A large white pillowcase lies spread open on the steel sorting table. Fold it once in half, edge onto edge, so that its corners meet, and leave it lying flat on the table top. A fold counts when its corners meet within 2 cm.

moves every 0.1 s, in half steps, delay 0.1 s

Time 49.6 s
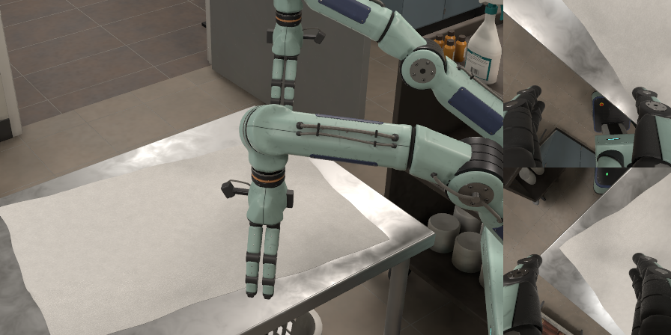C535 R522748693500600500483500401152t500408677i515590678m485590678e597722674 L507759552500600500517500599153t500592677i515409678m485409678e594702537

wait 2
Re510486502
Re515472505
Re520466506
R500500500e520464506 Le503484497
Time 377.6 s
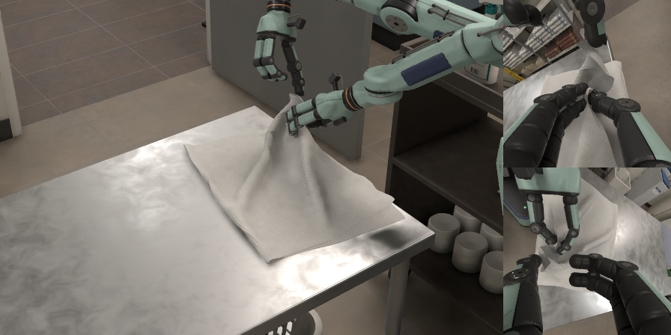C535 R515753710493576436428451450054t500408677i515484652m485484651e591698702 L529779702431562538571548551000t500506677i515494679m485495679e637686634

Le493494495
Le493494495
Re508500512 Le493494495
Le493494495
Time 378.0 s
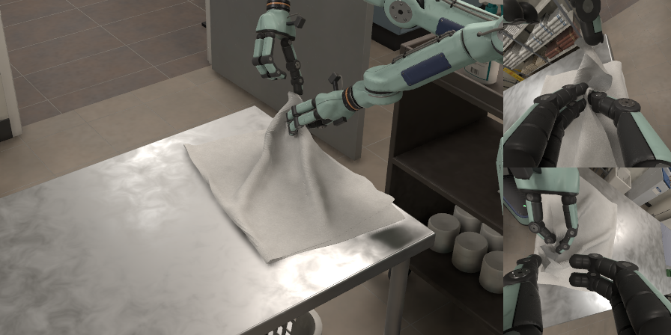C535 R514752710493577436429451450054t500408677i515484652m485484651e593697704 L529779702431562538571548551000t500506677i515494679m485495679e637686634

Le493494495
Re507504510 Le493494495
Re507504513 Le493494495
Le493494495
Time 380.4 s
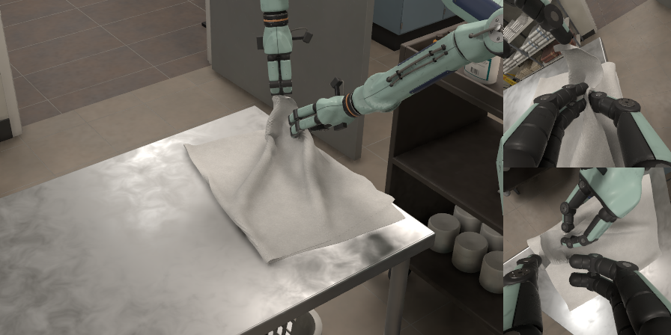C535 R519757698508596474500474404054t500408677i515484652m485484651e598672694 L530782703434561544574545549000t500506677i515494679m485495679e631683631

R513516496515470508500 L488508449
R514516498515472508500 L493512454
R514516498517472509500 L496512466
R513514496514472509500 L498506486
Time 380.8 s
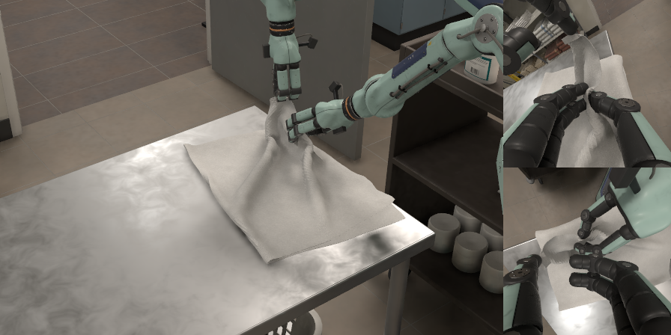C535 R523761698506599488525487404053t500408677i515484652m485484651e603663692 L528784696431562538571548551000t500506677i515494679m485495679e621677625

R513512499512474508500 L500504497
R511510500511480506500 L499504496
R509506497510484505500 L500504494
R506504497507488505500 L500502494
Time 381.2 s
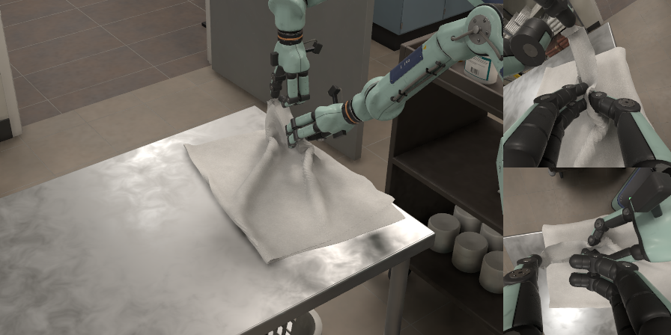C535 R525763698502600497541496409053t500408677i515484652m485484651e605660691 L528784695431562538571548551000t500506677i515494679m485495679e620678625

hold
hold
L500500500
hold
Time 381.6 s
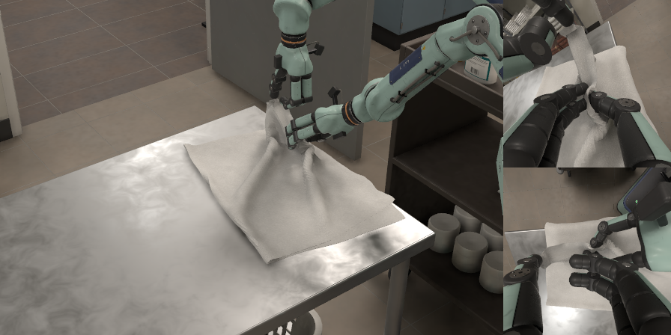C535 R525764698500600500546500411053t500409677i515484652m485484651e606658691 L528785694431562538571548551000t500506677i515494679m485495679e619677624

R500498503
R498494507
R494492511
R492490512
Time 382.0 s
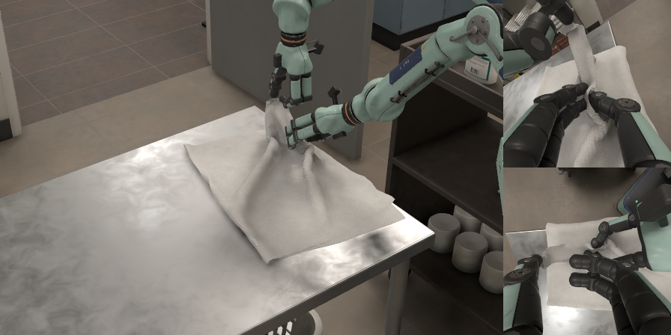C535 R525763699500600500545499411052t500410677i515484652m485484651e606658691 L528785694431562538571548551000t500506677i515494679m485495679e620677624

R495490510
R497494506
hold
hold
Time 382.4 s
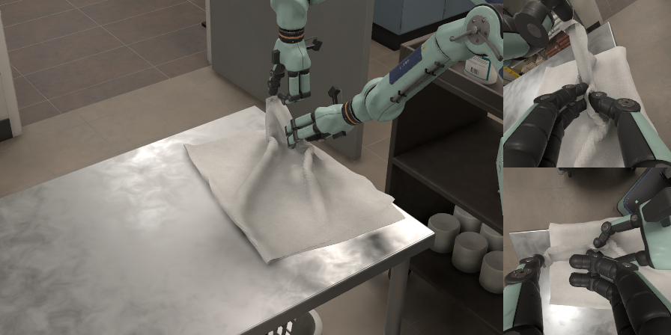C535 R524762700501600499546499411049t500412678i515484652m485484651e606659692 L528784695431562538571548551000t500506677i515494679m485495679e620677624

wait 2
R498494504
R497492506
R497492508
R497492508
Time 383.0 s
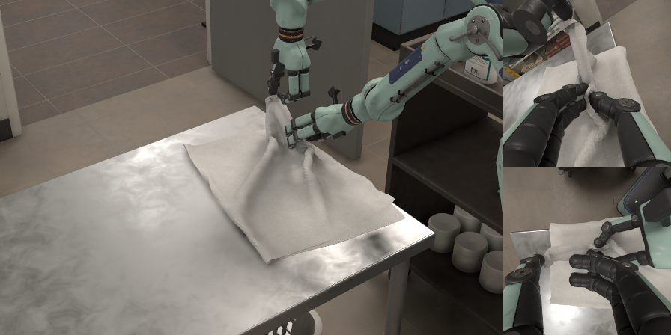C535 R524762701501600499545499411048t500413679i515484652m485484651e606659692 L528784695431562538571548551000t500506677i515494679m485495679e620677624

R498494507
hold
hold
hold
hold
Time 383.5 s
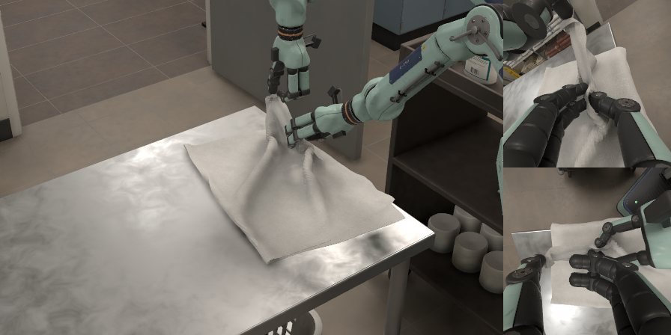C535 R524761701501600499546498411047t500414679i515484652m485484651e606659692 L528784695431562538571548551000t500506677i515494679m485495679e620677624

R497494506
R495492510
R494492511
R495492510
R497494508
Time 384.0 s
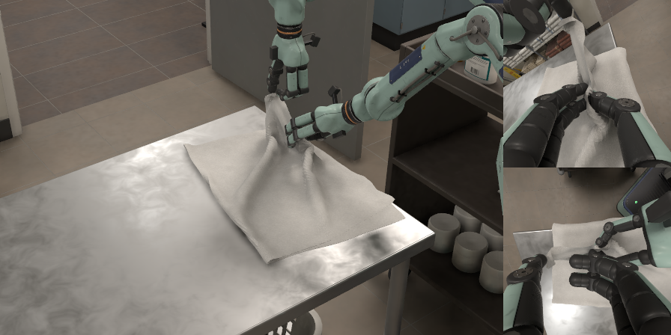C535 R523760702501600498545498411045t500416680i515484652m485484651e605660692 L528784695431562538571548551000t500506677i515494679m485495679e620677624

hold
hold
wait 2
R497492508
R494490511
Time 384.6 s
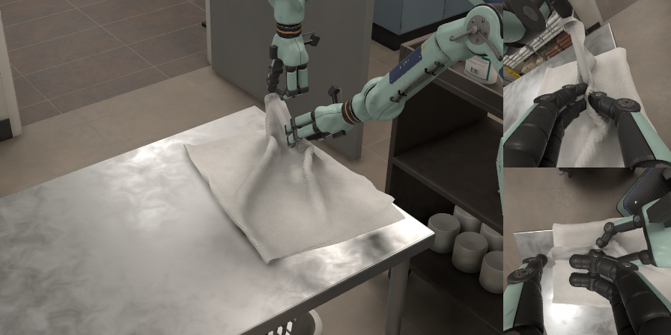C535 R523760703501600498546498411045t500417680i515484652m485484651e605660692 L528784695431562538571548551000t500506677i515494679m485495679e620677624

R495490513
R495490513
hold
hold
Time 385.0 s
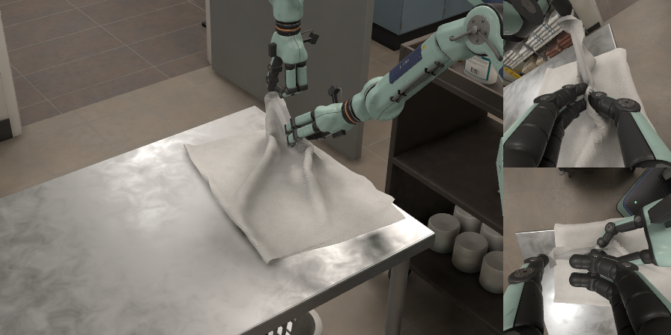C535 R523759704501600498545497411042t500419681i515484652m485484651e605661693 L528784695431561538571548551000t500506677i515494679m485495679e620677624

R497494508
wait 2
R495492510
R495490513
R494488514
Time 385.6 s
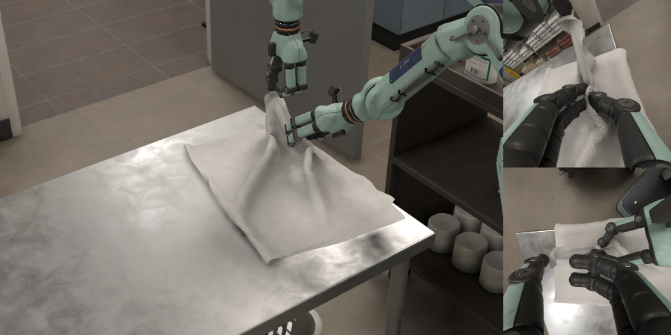C535 R523759704502600498546497411042t500420681i515484652m485484651e605661693 L528784695431561538571548551000t500506677i515494679m485495679e620677624

R492486515
hold
R495490510
hold
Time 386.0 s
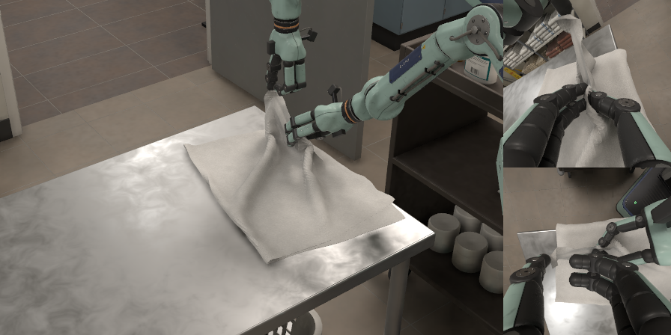C535 R522759705502600497545497411040t500422682i515484652m485484651e604662693 L528783695431561539571548551000t500506677i515493679m485495679e620677624

hold
R494488511
R494484514
R494484517
R492484518
hold
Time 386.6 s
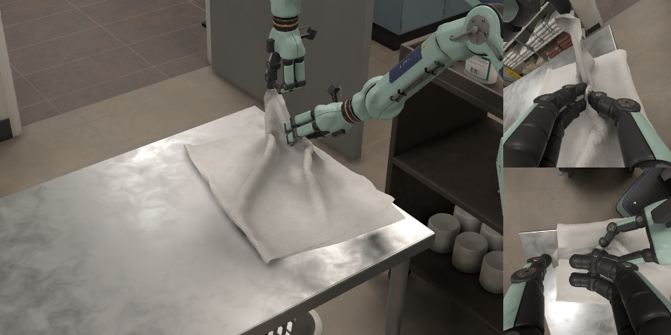C535 R522758705502600497546496411038t500424682i515484652m485484651e604662693 L528783695431561539571548551000t500506677i515493679m485495679e620677624

hold
hold
R494486514
R491484517
R491484519
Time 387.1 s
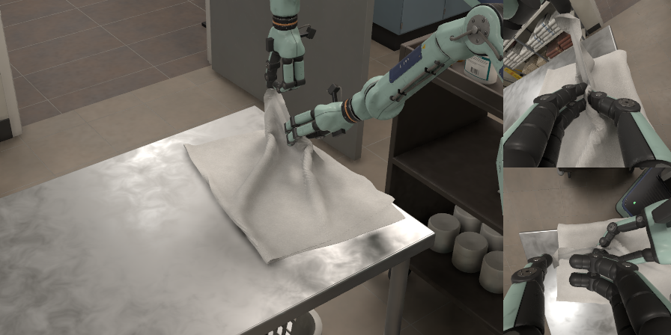C535 R521757706502600496545496411036t500425683i515484652m485484651e604662693 L528783696431561539571548551000t500506677i515493679m485495679e620677624

R491484519
hold
hold
hold
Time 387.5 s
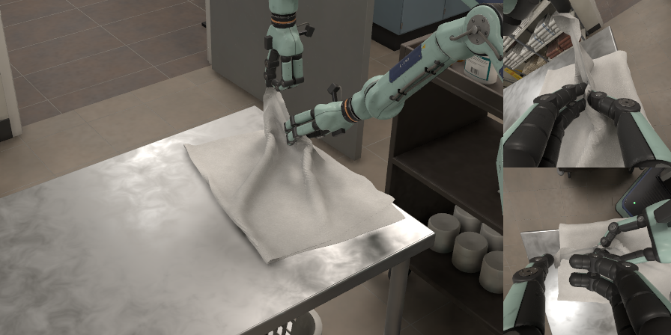C535 R521757707503600496545495411034t500427683i515484652m485484651e603663694 L528783696431561539571548551000t500506677i515493679m485495679e620677624

R492484515
R491482519
R489482521
R491482522
R492482521t500480493
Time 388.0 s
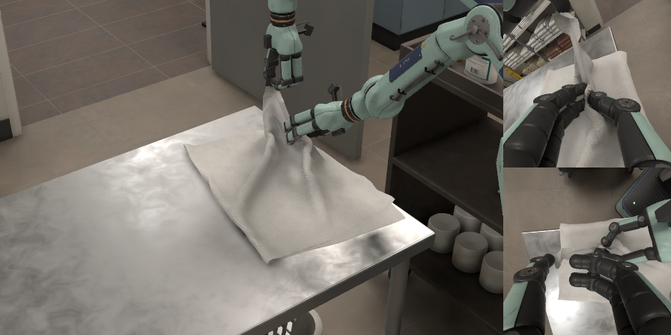C535 R520756707503600496545495411032t500429684i515484652m485484651e603664694 L527782696431561539571548551000t500506677i515493679m485495679e620677624

hold
Rt500478493
Rt500476493
hold
hold
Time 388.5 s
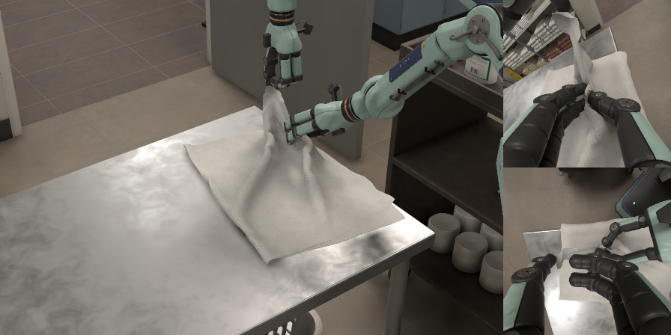C535 R520756708503600495545495411030t500431684i515484652m485484651e603664694 L527782696431561539571548551000t500506677i515493679m485495679e620677624

R491482519t500477493
R488480522
R488480525
R494492505
hold
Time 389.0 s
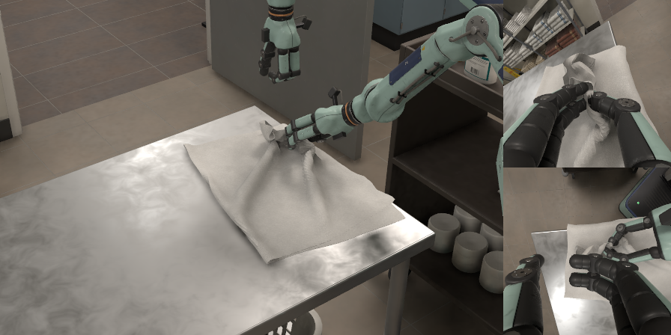C535 R518753712501600499545499411052t500409677i515484652m485484651e603664694 L528785694431562538571548551000t500506677i515493679m485495679e619677624

R499500501
hold
hold
hold
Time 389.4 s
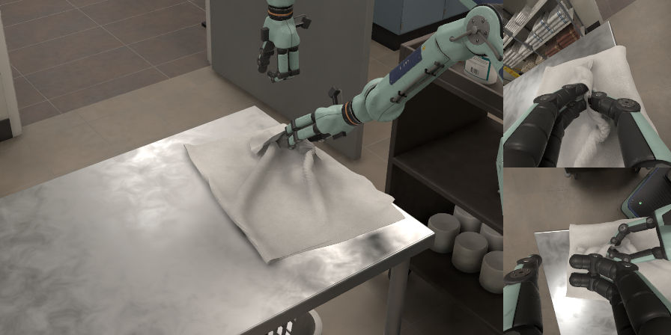C535 R518753712500600500546500411053t500408677i515484652m485484651e603664693 L528785694431562538571548551000t500506677i515493679m485495679e619677624

hold
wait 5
R497500500500506500500t500502500i500531520m500532520
R493500501500514500500t500505500i500567527m500567527 L503498500
R490500501500522500500t500508500 L506498500
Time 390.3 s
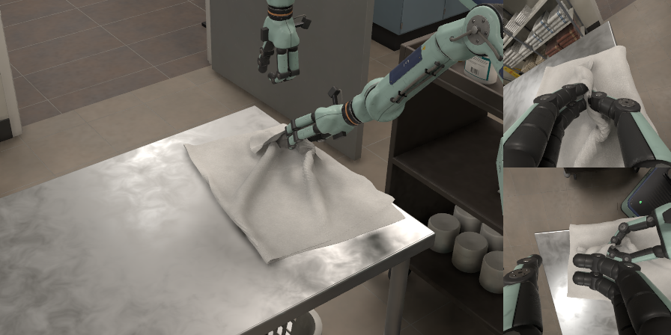C535 R517753712500600500541500409076t500411677i515509670m485510670e602665693 L528785694431562538571548551000t500506677i515493679m485495679e620677625

R489502502500526500500t500510499 L508496500
R487504504500530500500t500509499i500515500 L510496502
R487506504500534500500t500508499 L510496502
R487504504500536500500t500508500 L510496502
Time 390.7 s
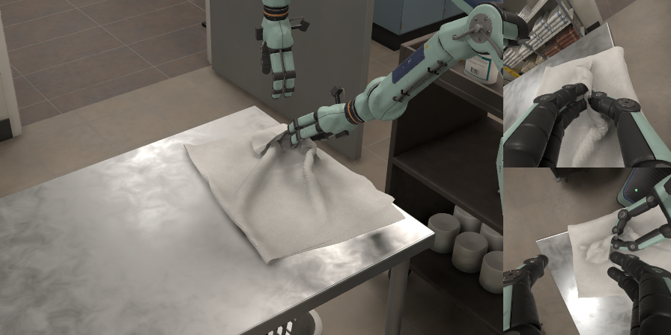C535 R515754713500600500520500402106t500422677i515550678m485550678e599668692 L530784695431562538571548551000t500506677i515493679m485495679e621676625

R487506504500536500500t500509500 L510496502
R486506502500536500500t500511500 L508498500
R486506502501536501500t500511500 L507498499
R486508502501536501500t500511500 L510496499
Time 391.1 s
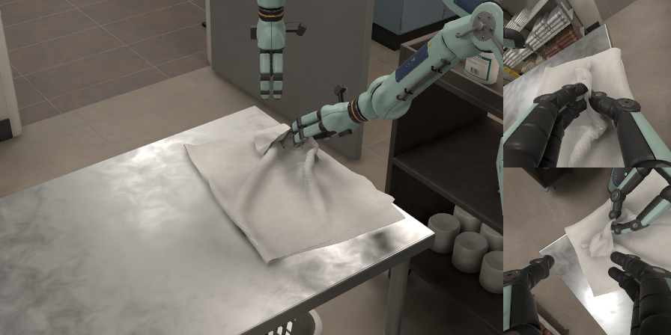C535 R512755714500600500493500400094t500434677i515550678m485550678e596671690 L532783695431562538571548551000t500506677i515493679m485495679e623675625

R487506501500536500500t500510500 L511496498
R490510498500536500500t500507500 L513496499
R490514495500536500500t500505500 L510498499
R492514491500536500500t500505500 L511498498
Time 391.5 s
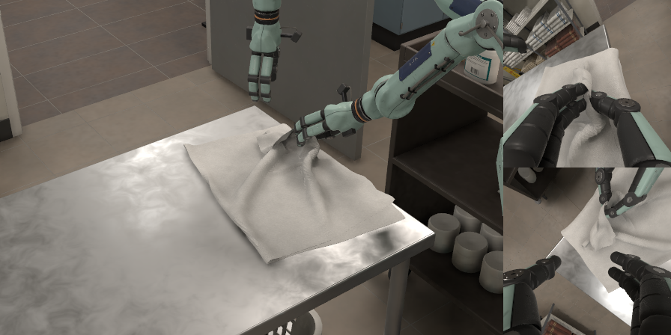C535 R509757713500600500467500406084t500444677i515550678m485550678e594674689 L534783695431562538571548551000t500506677i515493679m485495679e624674625

R495516488500536500500t500501500i500499500m500499500 L511498498
R496520487501536501500t500504500i500497500m500496500 L511498498
R498522486501536501500t500502500i500501500m500500499 L511498498
R496520484500536500500i500501500m500501500 L513498499
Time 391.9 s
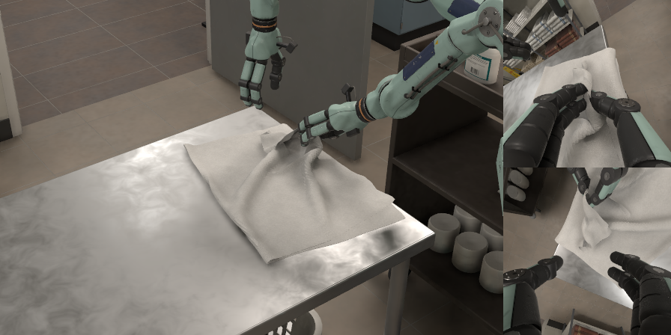C535 R508762711500600500443500418079t500447677i515549678m485548678e592675687 L537782694431562538571548551000t500506677i515493679m485495679e625673624

R496520484500534500500 L513498499
R498522486500534500500 L511498498
R499522487500534500500 L511498498
R498520486500532500500 L511498498
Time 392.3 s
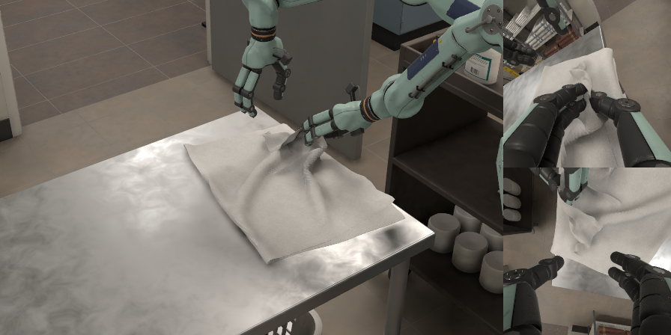C535 R508766708500600500426500433080t500448677i515550678m485550678e591676685 L539782694431562538571548551000t500506677i515493679m485495679e626672624

R499518487500530500500 L510496499
R499514490500524500500 L507498499
R499510493500516500500
R499506496501508501500 L501500499
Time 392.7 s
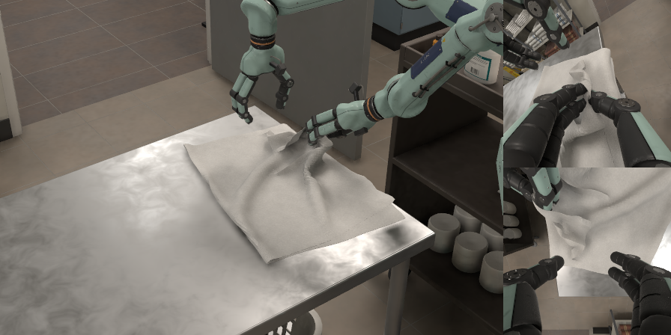C535 R508769706500600500414500449080t500448677i515550678m485550678e590677684 L541782694431562538571548551000t500506677i515493679m485495679e628671624

hold
hold
R500498500
hold
hold
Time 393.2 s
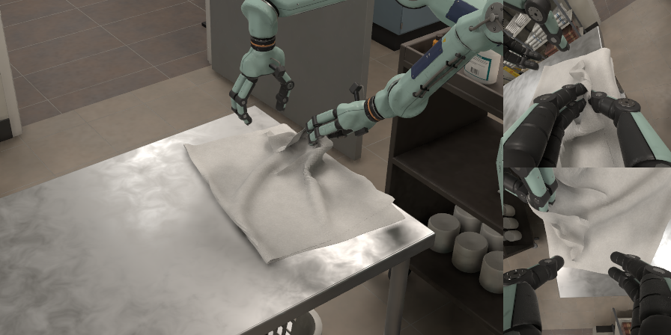C535 R507770705500600501413500451080t500448677i515550678m485550678e590676683 L541782694431562538571548551000t500506677i515493679m485495679e628671624

Le483496491
Le469492485
Le464492482
Le463494480
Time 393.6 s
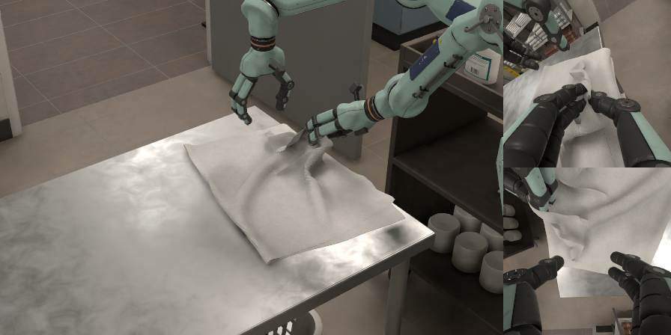C535 R507770705500600501413500451080t500448677i515550678m485550678e590676683 L541781693431562538571548551000t500506677i515493679m485495679e625670623

L501502499e461496479
Le461496479
R500496500 L501494499
R501494499500498497500 L503488500
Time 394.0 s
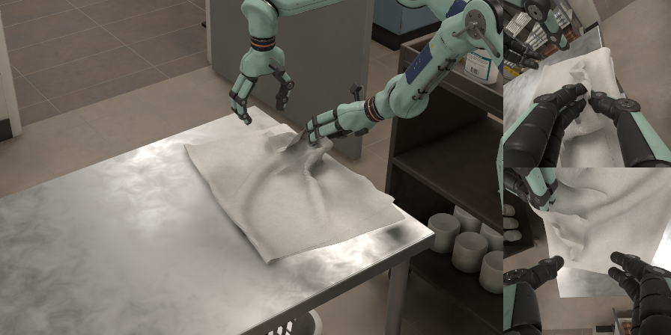C535 R507769705500600500413500451080t500448677i515550678m485550678e590676683 L541781693431562538571548551000t500506677i515493679m485495679e616669618

R500488497503496494500 L504484502
R499486496505496493500 L501480499
R497484494505496493500 L501476499
R499484496505494493500 L503472500
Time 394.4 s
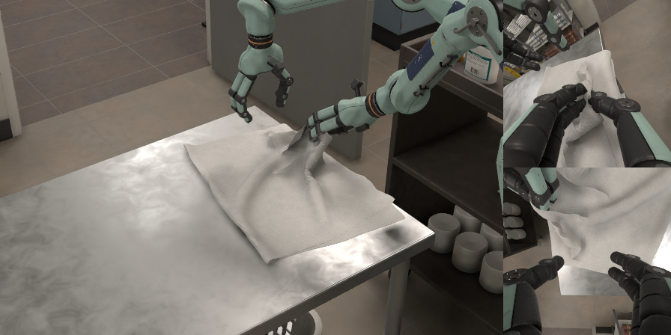C535 R507767705504600503414505449080t500448677i515550678m485550678e588678681 L541777693431562538571548551000t500506677i515493679m485495679e617666617

R499482496503494492500 L503472500
R499482496505494490500 L501474499
R499486496506494492500 L502478496
R499486496505494493500 L502480496
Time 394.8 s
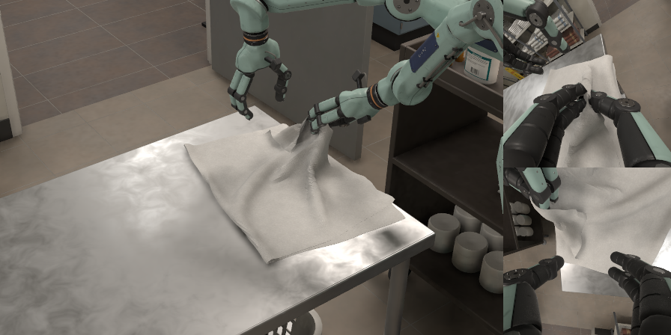C535 R507763704509599506417511445080t500448677i515550678m485550678e586681679 L542772693431562538571548551000t500506677i515493679m485495679e619663616

R499488496503496494500 L501484499e495490488
R499492496502498496500 L500488500e488492487
L499494499
L501496499
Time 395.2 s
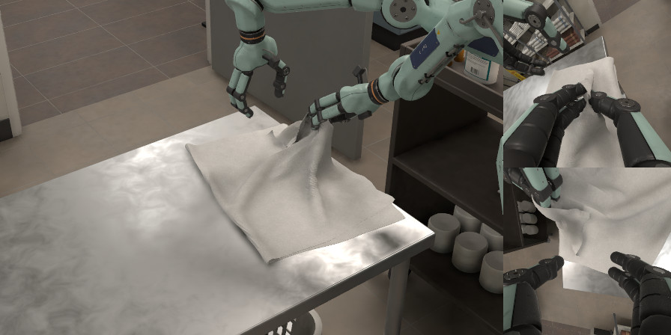C535 R507761703512599508419515444080t500448677i515550678m485550678e584685676 L542769693431562538571548551000t500506677i515493679m485495679e618661613

hold
hold
hold
hold
L500500500
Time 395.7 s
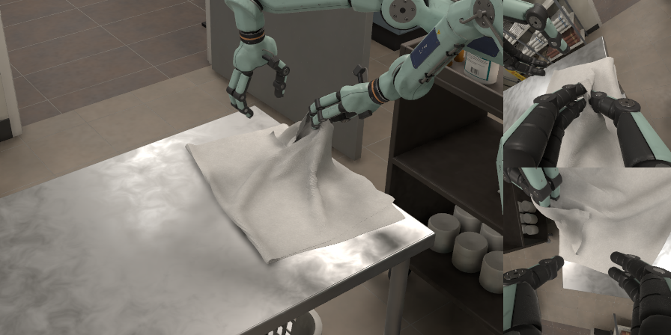C535 R507761703513599508419515444080t500448677i515550678m485550678e584685676 L542769693431562538571548551000t500506677i515493679m485495679e618660613

hold
Le492500494
Le476502486
Le463502480
Le457504477
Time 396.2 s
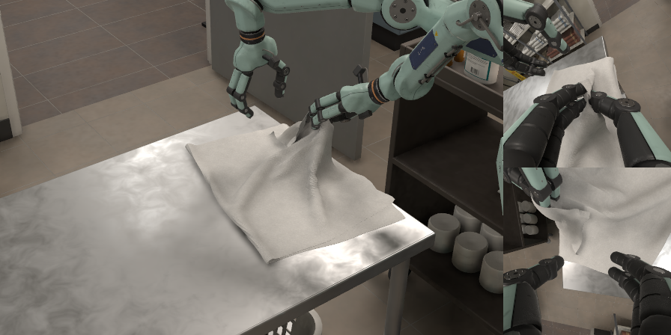C535 R507761703512599508419515444080t500448677i515550678m485550678e584685676 L542769693431562538571548551000t500506677i515493679m485495679e616661612

Le456506476
Le456510476
Le458510476
Le458512476
